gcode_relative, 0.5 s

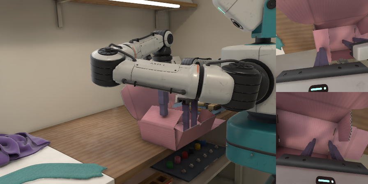R 359 -72 17, 0 0 -100, 5 -100 0, 56. L 364 102 125, 0 0 -100, -2 -100 0, 0. Base. Camera -168 806 380, 67 -72 -20, -74 -67 -4

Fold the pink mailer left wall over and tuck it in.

T1 G91 G1 X1.6 Y-5.1 Z48.6 A-0.2 B0.0 C7.4 S60.0
